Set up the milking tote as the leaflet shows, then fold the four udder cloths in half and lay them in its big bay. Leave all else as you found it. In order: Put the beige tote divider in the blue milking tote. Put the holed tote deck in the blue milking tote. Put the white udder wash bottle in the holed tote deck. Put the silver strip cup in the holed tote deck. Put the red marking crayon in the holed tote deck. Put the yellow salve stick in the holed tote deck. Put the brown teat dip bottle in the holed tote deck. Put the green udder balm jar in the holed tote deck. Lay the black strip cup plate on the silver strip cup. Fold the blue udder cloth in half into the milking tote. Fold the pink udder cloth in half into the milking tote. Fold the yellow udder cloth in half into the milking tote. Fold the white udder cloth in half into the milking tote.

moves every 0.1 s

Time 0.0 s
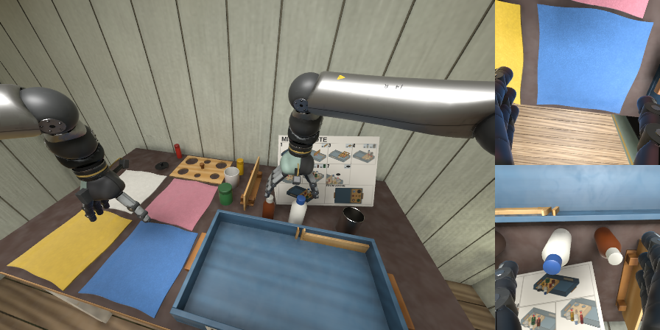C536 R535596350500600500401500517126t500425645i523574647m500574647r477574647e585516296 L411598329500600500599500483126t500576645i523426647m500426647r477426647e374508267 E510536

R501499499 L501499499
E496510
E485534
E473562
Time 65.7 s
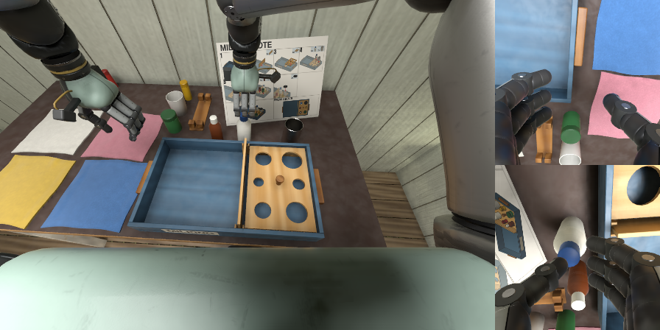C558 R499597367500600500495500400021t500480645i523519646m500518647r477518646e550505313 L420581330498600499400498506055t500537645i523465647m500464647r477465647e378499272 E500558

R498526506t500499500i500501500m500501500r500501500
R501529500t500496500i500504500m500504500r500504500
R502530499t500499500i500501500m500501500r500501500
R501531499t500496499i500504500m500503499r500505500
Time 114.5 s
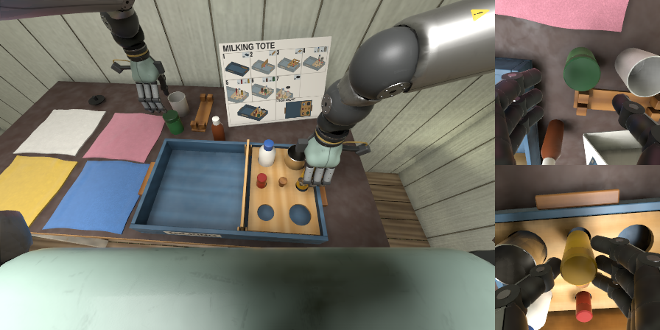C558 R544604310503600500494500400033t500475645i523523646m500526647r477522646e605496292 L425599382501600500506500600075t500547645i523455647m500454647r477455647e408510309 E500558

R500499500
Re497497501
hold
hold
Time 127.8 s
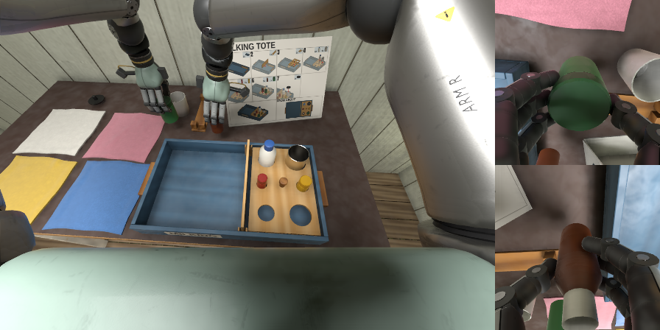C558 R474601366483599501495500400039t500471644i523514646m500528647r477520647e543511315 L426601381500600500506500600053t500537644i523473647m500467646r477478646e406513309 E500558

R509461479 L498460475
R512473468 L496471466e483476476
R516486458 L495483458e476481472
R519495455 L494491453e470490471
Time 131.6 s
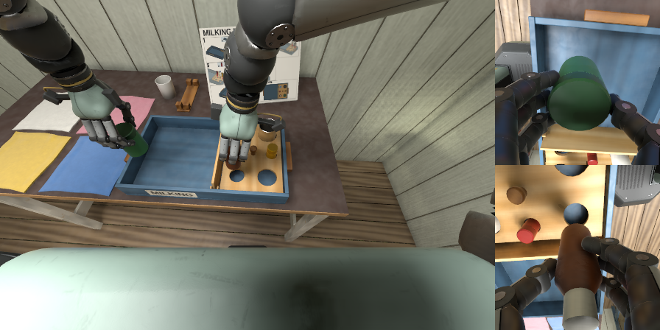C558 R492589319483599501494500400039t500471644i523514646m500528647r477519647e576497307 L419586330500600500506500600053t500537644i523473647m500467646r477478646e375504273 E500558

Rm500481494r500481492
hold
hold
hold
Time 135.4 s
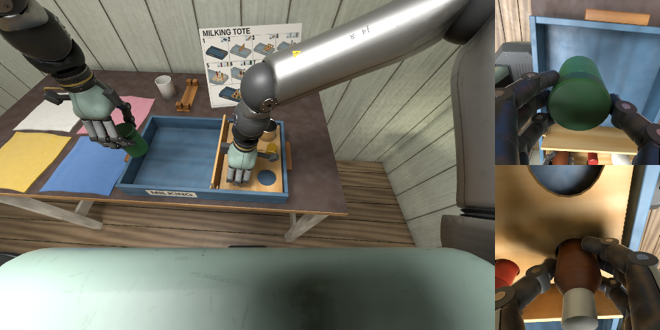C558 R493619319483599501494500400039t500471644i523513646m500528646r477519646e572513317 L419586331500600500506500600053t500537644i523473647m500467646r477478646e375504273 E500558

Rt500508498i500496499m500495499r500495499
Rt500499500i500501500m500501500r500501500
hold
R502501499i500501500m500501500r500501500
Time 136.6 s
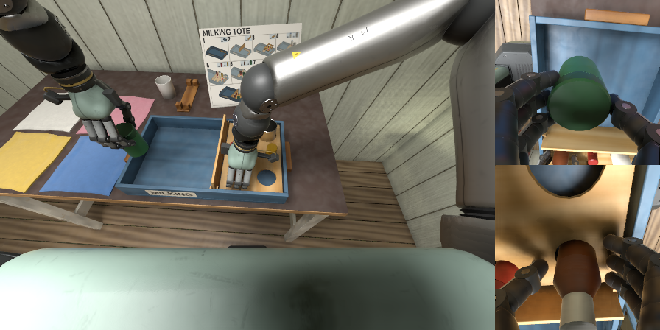C558 R493619319483599501495500400062t500459644i523536646m500539646r477538646e572514317 L419586331500600500506500600053t500537644i523473647m500467646r477478646e375504273 E500558

Rm500498500
hold
hold
R501491499 L505497498
R502482499 L509495497
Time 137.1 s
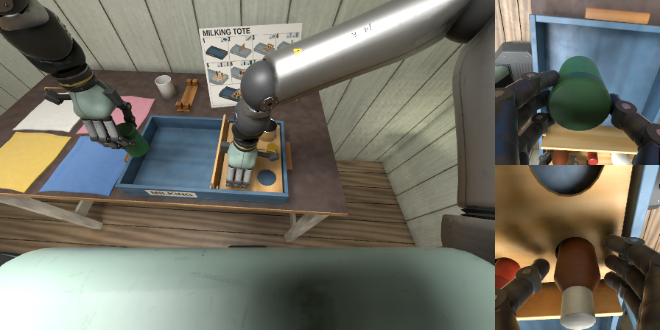C558 R493616319483599501495500400059t500460644i523536646m500537646r477537646e573513317 L420586330500600500506500600053t500537644i523473647m500467646r477478646e375504273 E500558

R503470499e507481490 L514492496
R504461499e509476486 L519490496
R505454500e511475484 L522489496
R508455501e513478484 L522490495
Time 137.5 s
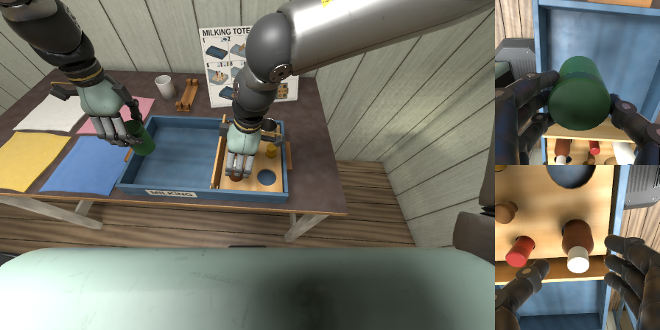C558 R495599319483599501494500400059t500460644i523536646m500537646r477537646e577503311 L428582329500600500506500600053t500537644i523473647m500467646r477478646e378501275 E500558

R518465502500500499500e519483484 L522491495
R529477503500500498500e524489485 L524492496
R538488503499500497500e528495487 L531493496
R542493504t500501500e530498486 L539494496
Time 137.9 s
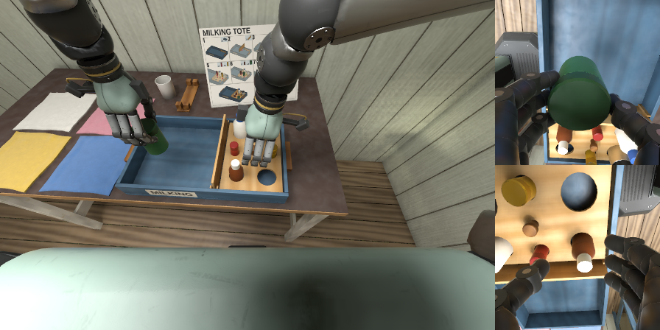C558 R508591321486599501494500400059t500460644i523536646m500537646r477537646e587498304 L440580328500600500506500600053t500537644i523473647m500467646r477478646e384497279 E500558

R543497505500500497500 L543496495
R542497505500500497500 L546498494
R542497504500500497500 L546499493
R543497505500500497500 L544499492e530490518
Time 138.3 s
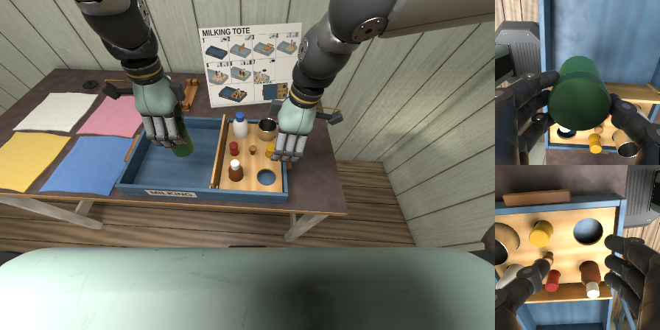C558 R526590324489599501495500400059t500461644i523536646m500537646r477537646e600498297 L459579325499600500506500600053t500537644i523473647m500467646r477478646e394492287 E500558

R541497504500500497500 L544499493e531490517
R540498503500500497500m500499500 L545499493e533493517
R541497504500500497500 L545499494e535495517
R542497505500501497500 L545499494e536496517
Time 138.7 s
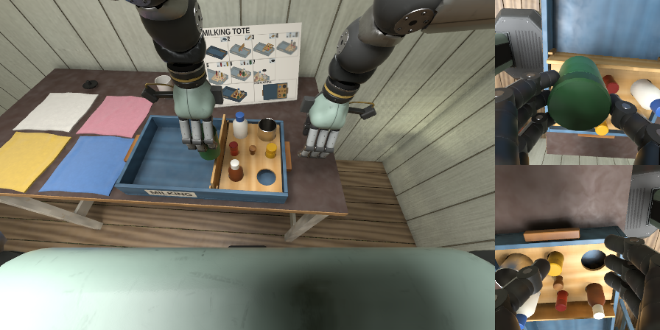C558 R544589326493600500494500400058t500461644i523536646m500537647r477537646e611500290 L478579323499600500506500600053t500537644i523473647m500467646r477478646e409488294 E500558

R542497506500501497500 L545499494e537497515
R541498505500500497500 L543499494e537498513
R541496505500500496500 L544499494e539499511
R540496504500500496500t500501500i500499500r500499500e511499484 L545498494e540499509
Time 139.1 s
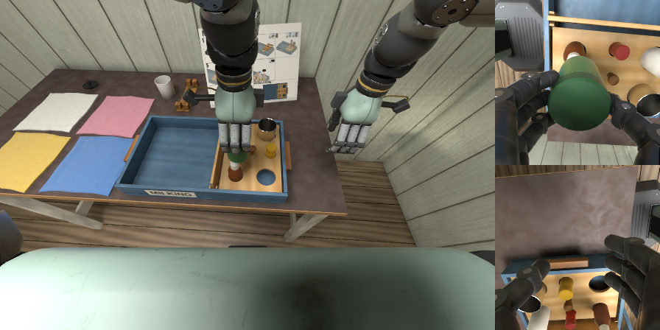C558 R562588328497600500494500400058t500461644i523536646m500536647r477537646e619502282 L498579320499600500506500600053t500537644i523473647m500467646r477478646e425487299 E500558

R540496504500500497500t500503500i500498500m500498500r500498500e511499483 L545499493e541500508
R536497504500500497500t500501500i500499500m500499500r500499500 L542501492e539502507
R525498502 L535510493e534507508
R513498500 L525521496e527513511
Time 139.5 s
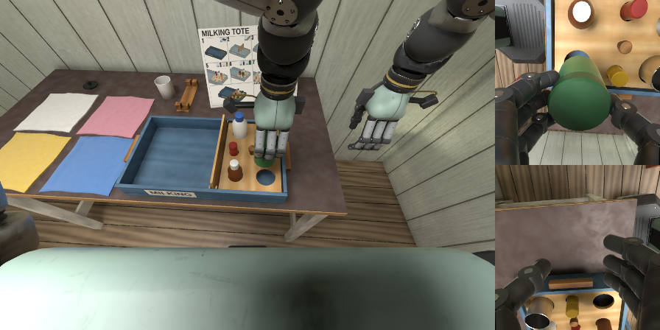C558 R576587330499600500494500400056t500462645i523535647m500536647r477536646e624503276 L515583318499600500506500600053t500537644i523473647m500467646r477478646e442488303 E500558

R508498500 L514530498e518517513
R507498500 L504532499e510517513
R507498499 L499531498e506516512
R508499499 L498528498
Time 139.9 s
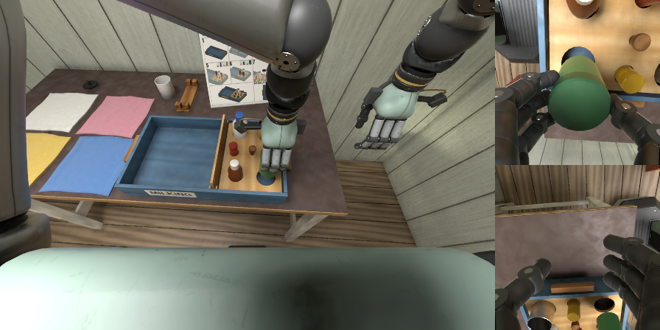C558 R580587330500600500494500400056t500462645i523535647m500536647r477536646e626504274 L518597318500600500506500600053t500537644i523473647m500467646r477478646e448495308 E500558

R508499499 L498523499
R507498500 L499517499
R506498500 L499512499
R504499499 L498508499
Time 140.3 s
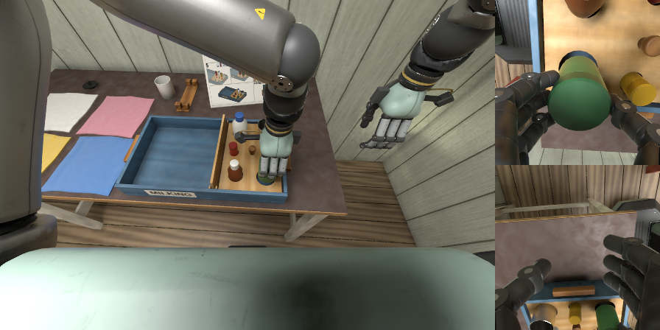C558 R583586330500600500494500400056t500462645i523535647m500536647r477536646e627505272 L518605318500600500506500600053t500537644i523473647m500467646r477478646e449500311 E500558

hold
hold
hold
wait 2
R498499499 L498499499
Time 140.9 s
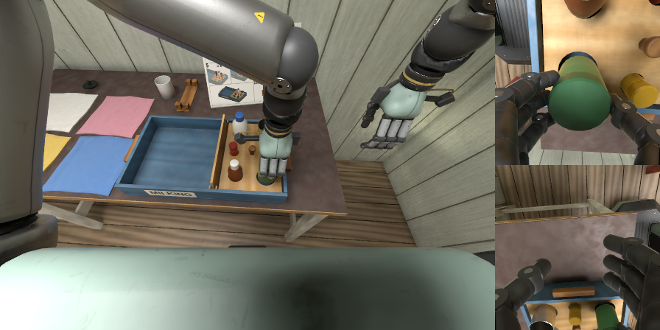C558 R583587330500600500494500400056t500462645i523535647m500536647r477536646e627505272 L517605318500600500506500600053t500537644i523473647m500467646r477478646e449500311 E500558

hold
hold
hold
L498500498
L498501498t500467490i500521494m500520495
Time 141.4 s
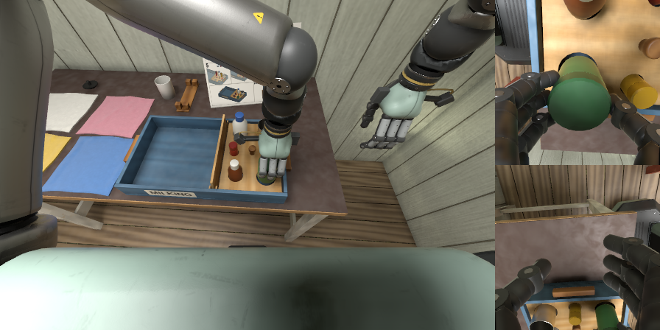C558 R583587330500600500494500400056t500462645i523535647m500536647r477536646e627505272 L517605318500600500506500600053t500537644i523473647m500467646r477478646e449501311 E500558

L498502498
L498503498
L498505498
L498507499
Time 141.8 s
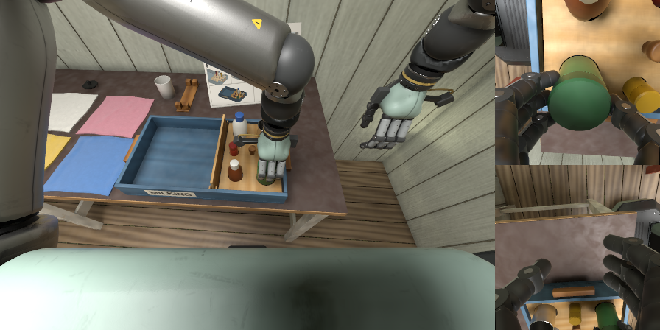C558 R583587330500600500494500400056t500462645i523535647m500536647r477536646e627505273 L517607317500600500506500600053t500537644i523473647m500467646r477479646e449502312 E500558

L499508499
L499509499
L499510499
L499512499
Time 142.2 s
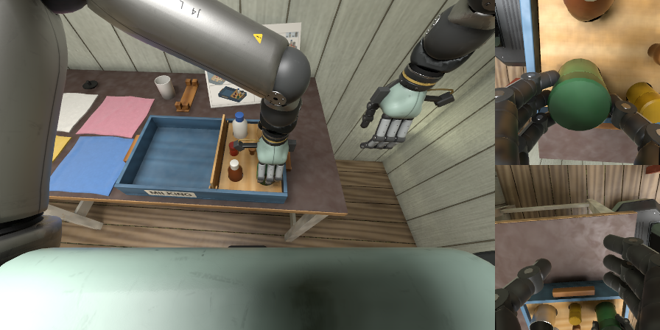C558 R583587330500600500494500400056t500462645i523535647m500536647r477536646e627505272 L516612317500600500506500600053t500537644i523473647m500467646r477479646e450504314 E500558

L500513499
L499513500
L499510500
L499506499
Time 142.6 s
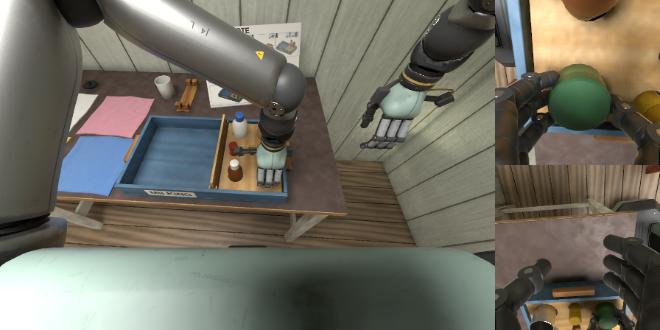C558 R583587330500600500494500400056t500462645i523535647m500536647r477536646e627505272 L517618317500600500506500600053t500537644i523473647m500467646r477479646e451508315 E500558

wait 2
L498501499t500474494i500516496m500515497r500513496
Lt500491499i500505499m500505499r500504499
Lt500501500i500499500m500499500r500499500
hold
Li500499500m500499500r500499500
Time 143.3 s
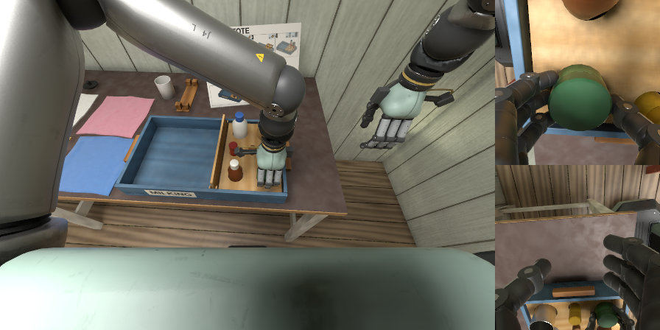C558 R583587331500600500494500400056t500462645i523535647m500536647r477536646e627505273 L517618318500600500506500600057t500540645i523471647m500465646r477477646e451509316 E500558

Lt500501500i500499500m500499500r500499500
Lt500502500i500497500m500497500r500497500
Lt500506500i500491500m500493500r500491500
Lt500510500i500485499m500491500r500483499
Lt500507500i500489499m500494500r500482499
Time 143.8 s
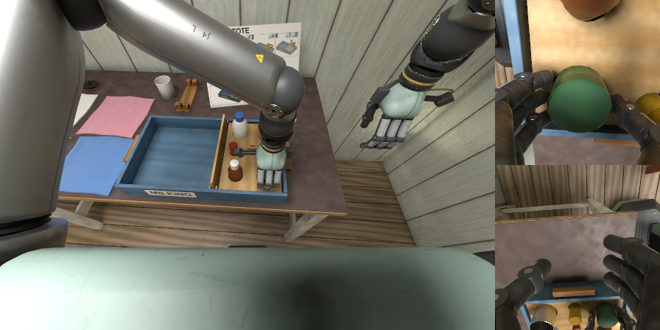C558 R583587330500600500494500400056t500462645i523535647m500536647r477536646e627505273 L516619318500600500506500600067t500544645i523464647m500459646r477469647e451509316 E500558

Lt500503500i500494500m500498500r500488500
Lt500499500
Lt500498500
Lt500497500
Lt500497500
Lr500501500
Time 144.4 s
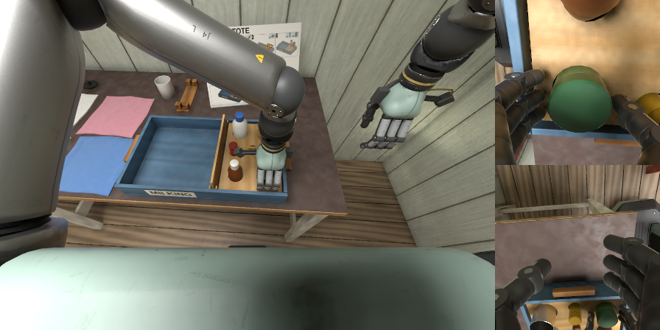C558 R583587330500600500494500400056t500462645i523535647m500536647r477536646e627505273 L516619318500600500506500600070t500545645i523457647m500457646r477457647e451509316 E500558

hold
L499497499
L499490499e500492496
L499481499
L499468499
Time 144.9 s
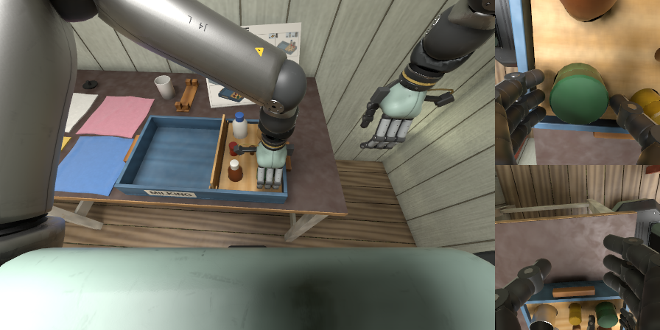C558 R583587330500600500494500400056t500462645i523535647m500536647r477536646e627505272 L516615318500600500506500600069t500545645i523457647m500457646r477458647e451505314 E500558

L499458500
L496452501
L491454502t500498500i500501500m500502500r500501500
L479467509t500496500i500502500r500502500e478481487
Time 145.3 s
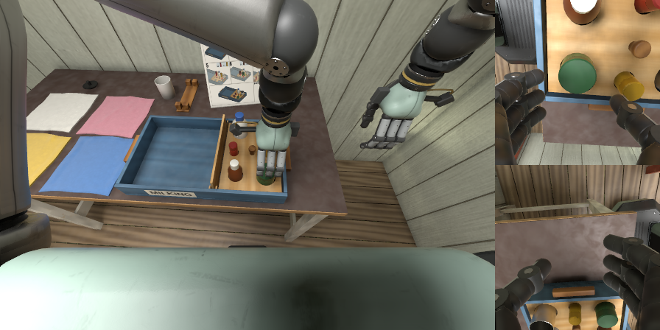C558 R583587330500600500494500400056t500462645i523535647m500536647r477536646e627505273 L515595318500600500506500600069t500544645i523458647m500457646r477458647e444496308 E500558

L467481518t500498500i500501500
L459490523t500496500i500502500m500502500r500502500
L457496524t500489499i500506500m500506500r500506500
L457498524t500498500i500503500m500503500r500502500
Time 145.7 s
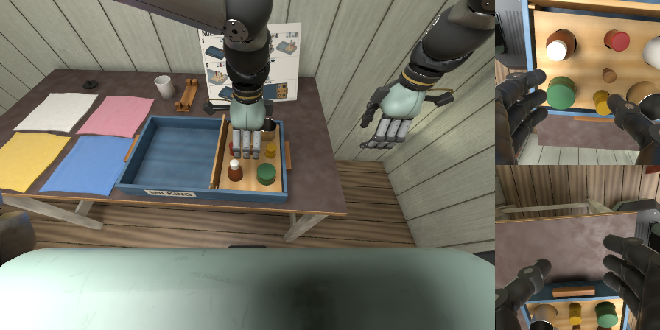C558 R583587331500600500494500400056t500462645i523535647m500536647r477536646e627505273 L499590328500600500506500600062t500540645i523460647m500460646r477460647e431493305 E500558

L457498524t500494500i500504500m500504500r500504500
L457498523t500502501i500501500m500501500r500501500e474500493
L458499523t500500501i500502500m500501500r500502500e476500493
L458499524t500501500m500501500e478502494
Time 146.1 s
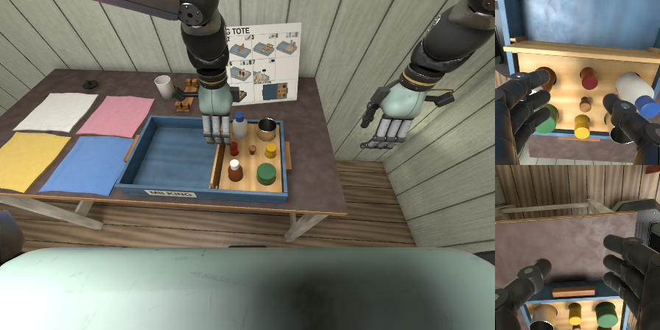C558 R583587330500600500494500400056t500462645i523535647m500536647r477536646e627505272 L481590339500600500506500600056t500537645i523463647m500463646r477463647e418493303 E500558

L458499524t500499500i500502500m500502500r500502500e480503495
L459498524t500497500m500501500r500501500e483503495
L459498524t500492499i500504500m500504500r500504500e486503495
L459498524t500498500i500503500m500503500r500503500e488503496
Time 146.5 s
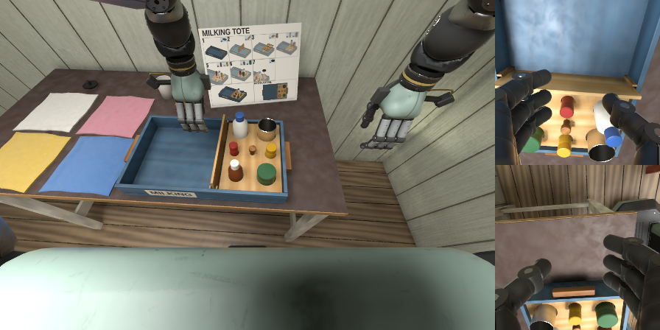C558 R583587330500600500494500400056t500462645i523535647m500536647r477536646e627505272 L463589350500600500506500600053t500535645i523465647m500465646r477465647e410494300 E500558

R499498499 L459498525501500500500t500494499i500504500m500504500r500504500e489505498
L458498525t500501500i500502500m500501500r500501500e487512503
L458499524t500498500m500501500r500501500
L458498523t500493499i500504499m500504499r500504499
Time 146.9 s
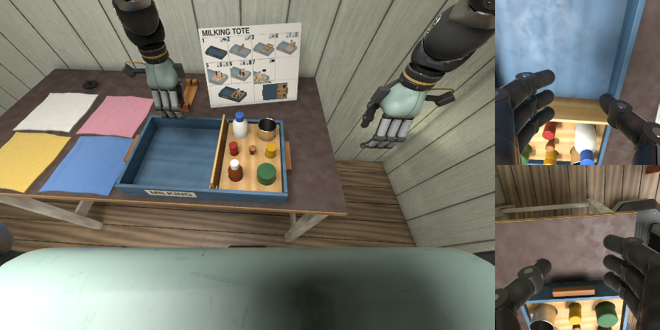C558 R583586330500600500494500400056t500462645i523535647m500536647r477536646e627505272 L446589361501600500506500600047t500532645i523468647m500467646r477468647e404498300 E500558

L460497521t500499500i500502500m500503500r500502500
L469497515t500497500i500503500r500502500
L480499509t500503500i500500501
L490499504i500499500
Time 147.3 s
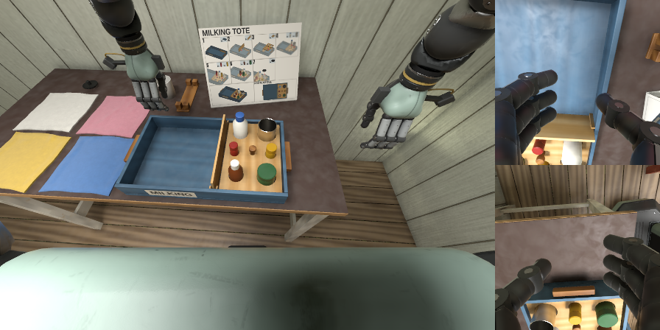C558 R583586330500600500494500400056t500462645i523535647m500536647r477536646e628505272 L432588368501600500506500600041t500529644i523471647m500470646r477470646e403499300 E500558

Li500499499
L500499499i500500499
Lt500500501
hold
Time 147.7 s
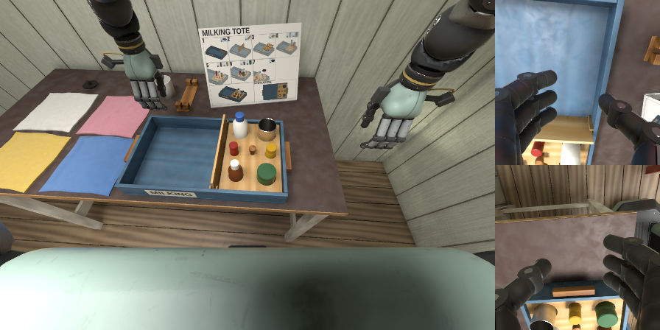C558 R583586330500600500494500400056t500462645i523535647m500536647r477536646e627505272 L431588369500600500506500600043t500532645i523470646m500470646r477470646e403499300 E500558

hold
hold
L500500499
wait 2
L500499499
hold
B501501500
B503505500
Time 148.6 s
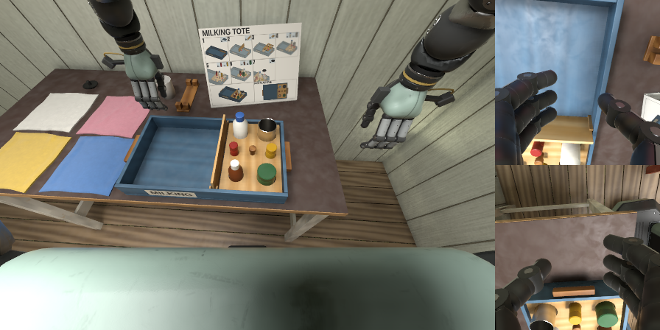C558 R583586330500600500494500400056t500462645i523535647m500536647r477536646e627505272 L431588369500600500506500600043t500531645i523470646m500470646r477470646e403499300 E500558

B506512500
B510519500
B514525500
B518530500
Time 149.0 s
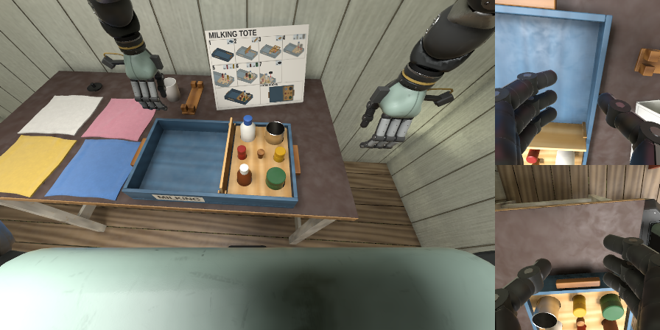C558 R583586331500600500494500400056t500462645i523535647m500536647r477536646e628505272 L431588369500600500506500600043t500531645i523470646m500470646r477470646e404499300 E500558

B520535500
B523540501
B525545501
B528550500
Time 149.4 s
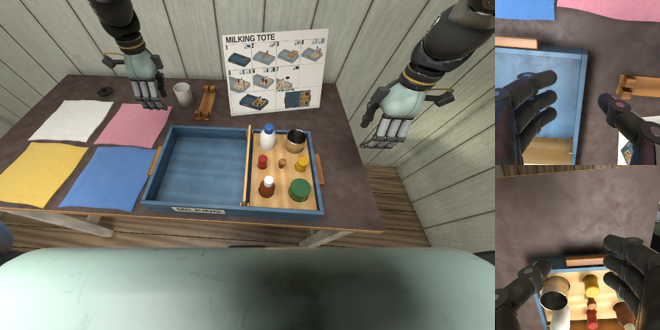C558 R583587331500600500494500400056t500462645i523535647m500536647r477536646e629505271 L431588369500600501506499600043t500531645i523470646m500470646r477470646e405499299 E500558

B530553500
B532555500
B533558501
B534560501
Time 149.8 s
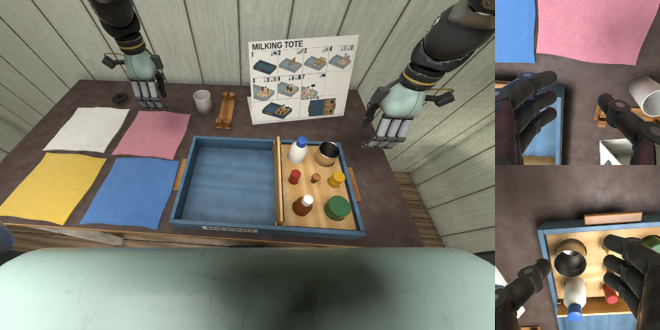C558 R583586330500600500494500400056t500462645i523535647m500536647r477536646e630505270 L431588369500600500506500600043t500531645i523470646m500470646r477470646e406499298 E500558

B535562500
B536563500
B536563501
B536563501
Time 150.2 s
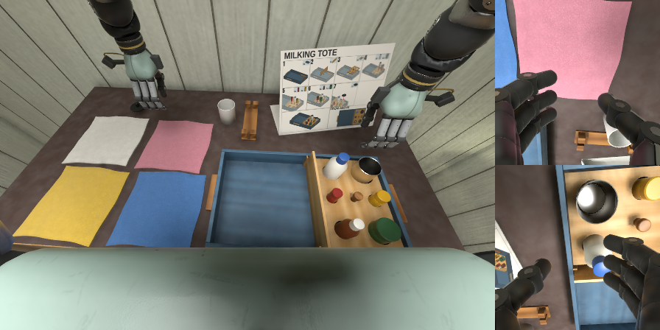C558 R583586330500600500494500400056t500462645i523535647m500536647r477536646e631505270 L432588369500600500506500600043t500531645i523470646m500470646r477470646e407499298 E500558

B534560500
B534559500
B532557500
B531554500
